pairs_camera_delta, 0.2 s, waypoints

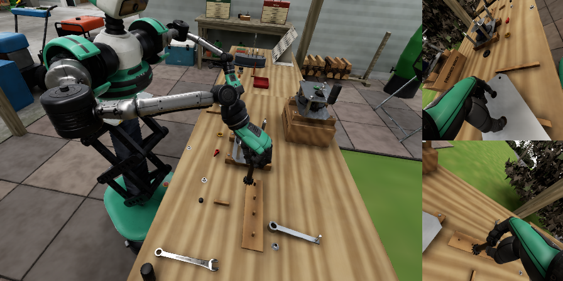R 121 60 617, -5 78 62, 94 25 -24, 7, tips 15 35 124, 24 57 125, 7 58 125, -10 43 56, -22 41 51. L 104 -235 1202, -4 73 68, -39 -64 66, 42, tips 15 -7 124, 15 -85 126, 6 -44 75, -10 -40 66, -21 -39 60. Base. Camera 1447, 5 -78 -62

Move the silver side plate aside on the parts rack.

R: position x=+0 y=-1 z=+0 rotation rx=+0.1 ry=-0.1 rz=-0.1 grip=-7 thumb thumb_x=+3 thumb_y=+13 thumb_z=-5 index index_x=-2 index_y=-9 index_z=-3 middle middle_x=+0 middle_y=-3 middle_z=-2 ring ring_x=+0 ring_y=+0 ring_z=+0 little little_x=+1 little_y=+0 little_z=+0 | L: position x=+0 y=+1 z=+1 rotation rx=-0.4 ry=+0.1 rz=+0.1 grip=-8 thumb thumb_x=+0 thumb_y=-5 thumb_z=+0 index index_x=+0 index_y=+7 index_z=+0 middle middle_x=+0 middle_y=+0 middle_z=-1 ring ring_x=+0 ring_y=+0 ring_z=-1 little little_x=-1 little_y=+0 little_z=-1
